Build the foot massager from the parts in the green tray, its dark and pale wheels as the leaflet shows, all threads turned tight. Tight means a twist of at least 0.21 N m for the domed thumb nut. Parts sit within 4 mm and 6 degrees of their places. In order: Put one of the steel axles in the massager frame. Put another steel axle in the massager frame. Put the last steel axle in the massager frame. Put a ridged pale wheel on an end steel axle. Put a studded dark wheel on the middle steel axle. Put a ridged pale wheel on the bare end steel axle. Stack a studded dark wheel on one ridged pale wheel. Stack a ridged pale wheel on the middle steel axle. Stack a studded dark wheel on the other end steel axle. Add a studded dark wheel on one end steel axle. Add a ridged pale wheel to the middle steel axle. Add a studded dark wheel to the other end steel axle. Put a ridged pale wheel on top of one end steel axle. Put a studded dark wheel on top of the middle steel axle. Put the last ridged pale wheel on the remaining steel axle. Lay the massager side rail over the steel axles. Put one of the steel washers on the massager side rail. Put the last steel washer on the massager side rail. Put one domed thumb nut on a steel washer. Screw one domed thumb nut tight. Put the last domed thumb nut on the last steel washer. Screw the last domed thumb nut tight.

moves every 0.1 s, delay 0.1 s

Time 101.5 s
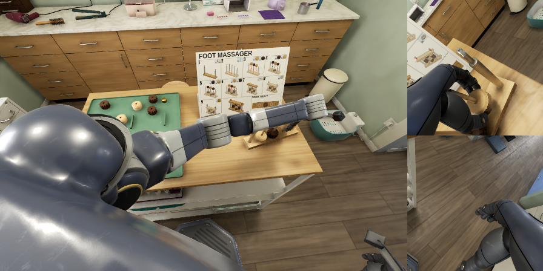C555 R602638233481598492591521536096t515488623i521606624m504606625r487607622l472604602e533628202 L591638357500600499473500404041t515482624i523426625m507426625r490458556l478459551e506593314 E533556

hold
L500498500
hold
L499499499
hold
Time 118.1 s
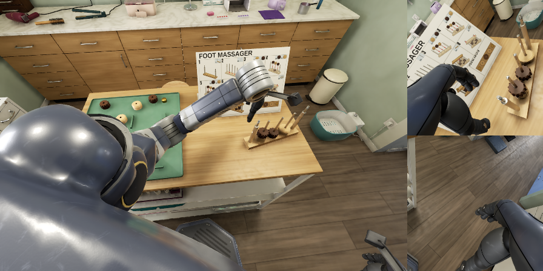C555 R602638233481598492591521536096t515488623i521606624m504606625r487607622l472604602e533628202 L541608347500600500455500411060t515491624i524415625m506415625r490460566l479461559e469606321 E533556

L450507507500504500500t500501500m500499500e461517480
L451509506500504501500
L451510506500505501500i500499500
L450511507500505500500
L450511506500504500500t500501500
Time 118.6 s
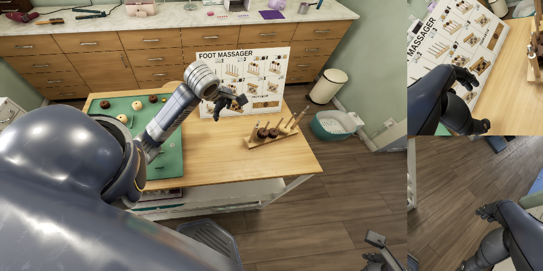C555 R602638233481598492591521536096t515488623i521606624m504606625r487607622l472604602e533628202 L516612351500600500448500414061t515491624i524415625m506415625r490460566l479461559e449616309 E533556

L451511506500504501500
L451512506500504501500m500499500e485509471
L451513505500504500500
L451513503500504500500i500499500
L452514502500505501500
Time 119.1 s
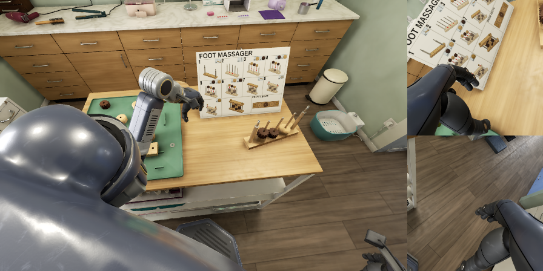C555 R603638233481598492591521536096t515488623i521606624m504606625r487607622l472604602e534629202 L486619355500600500441500420062t515492624i524414625m506414625r490460566l479461559e440623290 E533556

L452515500500505501500t500501500
L452516498500504501500
L453517496500504500500m500499500
L453518493500504500500
L455520491500504501500
